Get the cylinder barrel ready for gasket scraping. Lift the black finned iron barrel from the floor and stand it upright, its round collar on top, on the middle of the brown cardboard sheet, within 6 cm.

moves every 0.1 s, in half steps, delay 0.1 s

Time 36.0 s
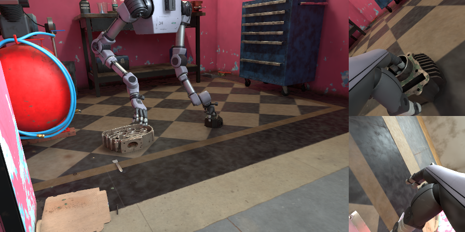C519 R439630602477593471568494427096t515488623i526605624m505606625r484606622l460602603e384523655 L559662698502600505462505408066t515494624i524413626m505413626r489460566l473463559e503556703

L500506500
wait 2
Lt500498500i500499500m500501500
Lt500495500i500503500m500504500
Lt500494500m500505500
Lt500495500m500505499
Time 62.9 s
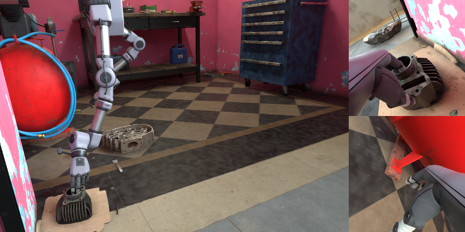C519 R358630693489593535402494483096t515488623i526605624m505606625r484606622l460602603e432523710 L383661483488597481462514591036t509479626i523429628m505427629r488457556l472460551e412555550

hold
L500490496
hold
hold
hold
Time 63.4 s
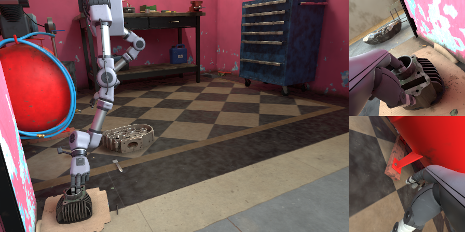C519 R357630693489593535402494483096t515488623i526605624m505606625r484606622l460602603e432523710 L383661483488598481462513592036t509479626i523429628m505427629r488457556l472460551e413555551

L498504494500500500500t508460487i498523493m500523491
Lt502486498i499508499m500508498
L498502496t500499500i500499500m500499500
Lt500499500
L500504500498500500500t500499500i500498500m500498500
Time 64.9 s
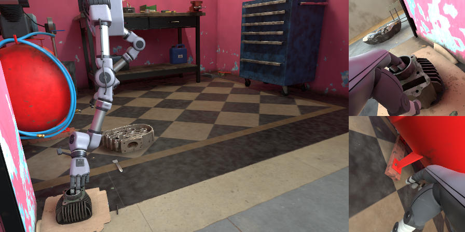C519 R357630693489593535402494483096t515488623i526605624m505606625r484606622l460602603e432523710 L383662482488597481462513591062t518492622i524416626m505414625r489460565l473462559e412555550

Lt497501502i500498500m500499500
Lm500502500
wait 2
Lt499499500
hold
Lt500499500
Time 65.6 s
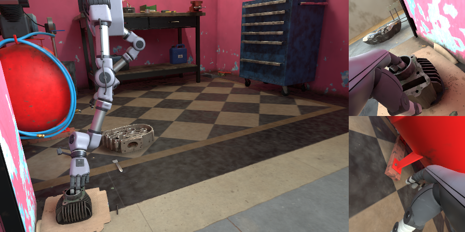C519 R357630693489593535402494483096t515488623i526605624m505606625r484606622l460602603e432523710 L383662482488597481462513591067t515494624i524412626m505413626r489460566l473462559e412555550

L500500502
L502500504
L502500504
hold
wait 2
L500496500t500503500i500498500m500497500
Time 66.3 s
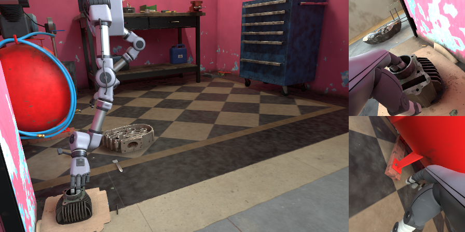C519 R357630693489593535402494483096t515488623i526605624m505606625r484606622l460602603e432523710 L383662483488597481462513591066t515494624i524412626m505413626r489460566l473462559e412555551

L500490500t500506500i501494500m500494500
L500480500t500509500i501491500m500491500
L500472500t500511500i501490500m500489500
L500464500t500511499i501491499m500489499
L500456498t500509498i501494499m500490499
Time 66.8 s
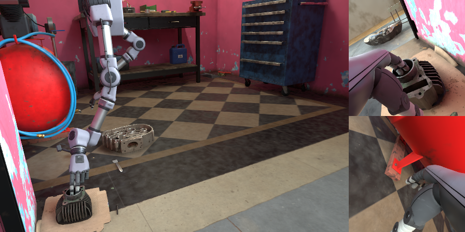C519 R357630693489593535402494483096t515488623i526605624m505606625r484606622l460602603e432523710 L383656483488597481462513591092t515507624i525400626m505400626r489460566l473462559e420555553

L500448500i501494499
L500442502m500497500
L502440506
L501438510
L500440520
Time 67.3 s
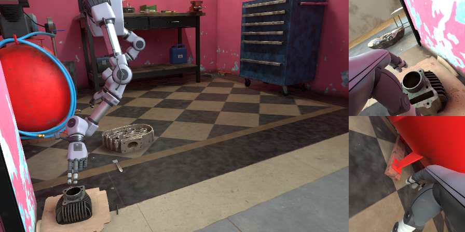C519 R357630693489593535402494483096t515488623i526605624m505606625r484606622l460602603e432523710 L383643483488597481462513591096t515512623i526394624m505394625r489460566l473462559e432553555

L500440530
L501446542
L504452550
L505460559
L503466562
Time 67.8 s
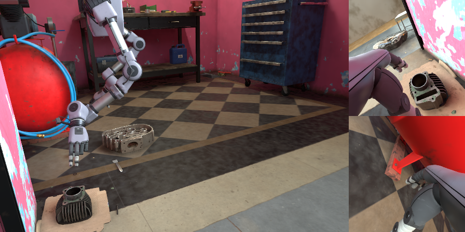C519 R357630693489593535402494483096t515488623i526605624m505606625r484606622l460602603e432523710 L384628493488597481462513591096t515512623i526394624m505394625r489460566l473462559e443549561

L503478564
L501486562
L501494558
L502498552
L502502544
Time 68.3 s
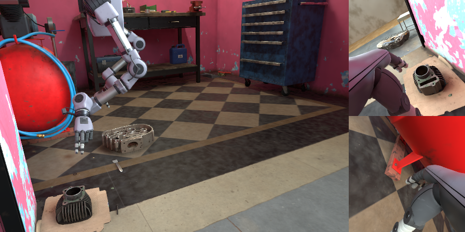C519 R357630693489593535402494483096t515488623i526605624m505606625r484606622l460602603e432523710 L385623509488597481462513591096t515512623i526394624m505394625r489460566l473462559e447548575

L501502536
L500502526
L499500516
L500500506
hold
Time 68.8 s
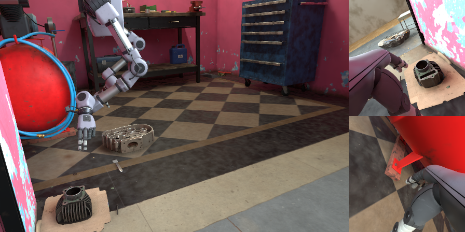C519 R357630693489593535402494483096t515488623i526605624m505606625r484606622l460602603e432523710 L385624517488597481462513591096t515512623i526394624m505394625r489460566l473462559e447547583

hold
hold
hold
hold
hold
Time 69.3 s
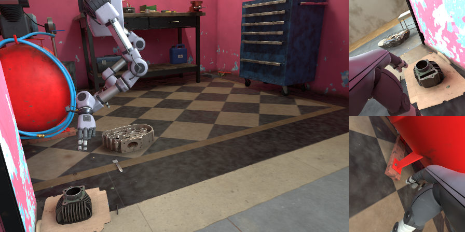C519 R357630693489593535402494483096t515488623i526605624m505606625r484606622l460602603e432523710 L385624516488597481462513591096t515512623i526394624m505394625r489460566l473462559e447547583

hold
hold
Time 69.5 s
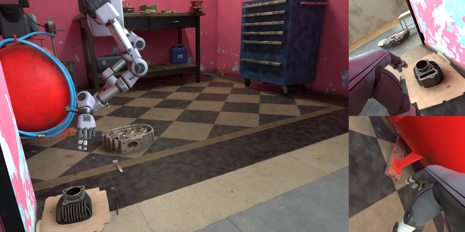C519 R357630693489593535402494483096t515488623i526605624m505606625r484606622l460602603e432523710 L385624516488597481462513591096t515512623i526394624m505394625r489460566l473462559e447547583

hold
hold
hold
hold
hold
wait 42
done
